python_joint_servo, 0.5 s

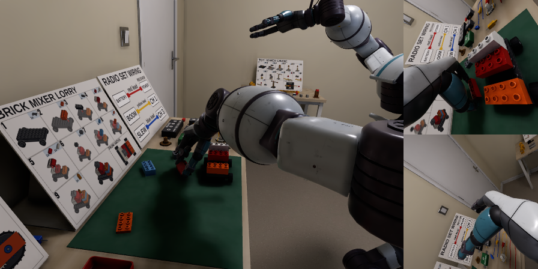R joints 112 120 -35 143 -115 75 -23, 483 -538 450, 97 7 -25, 1 -98 -22, 119, tips 21 -14 152, 30 130 154, 6 130 155. L joints 128 17 -95 97 61 -50 7, 789 -197 31, 42 11 -90, -24 97 0, 35, tips 21 -21 153, 21 -98 154, 9 -54 88. Torso joints 268. Base. Camera 825 539 414, -11 -93 -35, -99 11 4
right.servo_j([1.954, 2.089, -0.618, 2.491, -2.008, 1.317, -0.403])
right.gripper.move(0.119)
right.move_thumb(0.021, -0.014, 0.152)
right.move_index(0.030, 0.130, 0.154)
right.move_middle(0.006, 0.130, 0.155)
left.servo_j([2.234, 0.305, -1.664, 1.691, 1.060, -0.876, 0.114])
left.gripper.move(0.035)
left.move_thumb(0.021, -0.021, 0.153)
left.move_index(0.021, -0.098, 0.154)
left.move_middle(0.009, -0.054, 0.088)
torso.move(0.268)
base.move(0.000, 0.000, 0.000)

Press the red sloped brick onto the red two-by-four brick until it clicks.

right.servo_j([1.954, 2.089, -0.621, 2.492, -2.009, 1.316, -0.403])
left.servo_j([2.322, 0.226, -1.634, 1.735, 0.946, -1.212, 0.588])
left.gripper.move(0.020)
left.move_thumb(0.024, -0.054, 0.145)
left.move_index(0.026, -0.064, 0.148)
left.move_middle(0.009, -0.054, 0.080)
